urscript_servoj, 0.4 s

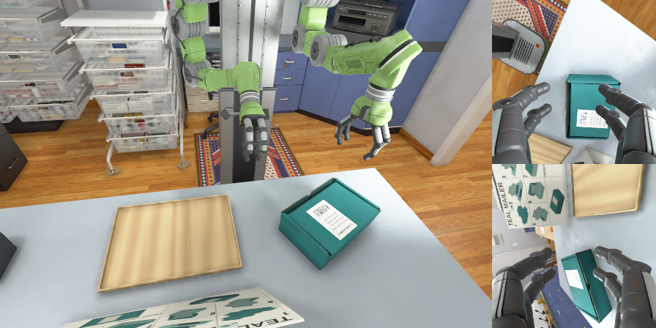R joints -32 -37 40 110 -7 -78 -125, 490 -76 1062, 82 -2 -57, -57 1 -82, 60, tips 19 -38 146, 18 38 147, -18 38 147, -18 -37 146. L joints 2 -10 90 32 59 -146 -93, 522 214 1091, 0 0 -100, 87 50 0, 70, tips 18 43 146, 18 -43 146, -18 -43 146, -18 43 146. Torso joints 831. Base. Camera 1031 -207 1500, -74 15 -65, 15 99 5
servoj([-0.5562, -0.6449, 0.6983, 1.9207, -0.1309, -1.3569, -2.1775]) # right
rq_move(134) # right
set_thumb([0.019, -0.038, 0.146]) # right
set_index([0.018, 0.038, 0.147]) # right
set_middle([-0.018, 0.038, 0.147]) # right
set_ring([-0.018, -0.037, 0.146]) # right
servoj([0.0360, -0.1662, 1.5715, 0.5502, 1.0238, -2.5515, -1.6307]) # left
rq_move(114) # left
set_thumb([0.018, 0.043, 0.146]) # left
set_index([0.018, -0.043, 0.146]) # left
set_middle([-0.018, -0.043, 0.146]) # left
set_ring([-0.018, 0.043, 0.146]) # left
set_torso([0.831])
set_base([0.000, 0.000, 0.0000])

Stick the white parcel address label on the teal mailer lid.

halt
